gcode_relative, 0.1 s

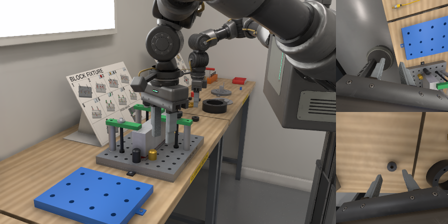R 382 -516 94, 0 0 -100, 1 -100 0, 55. L 410 259 242, 0 0 -100, 76 -65 0, 39. Base. Camera 303 903 514, 14 -94 -32, -99 -16 3

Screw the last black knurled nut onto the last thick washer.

T1 G91 G1 X0.6 Y-0.2 Z-7.7
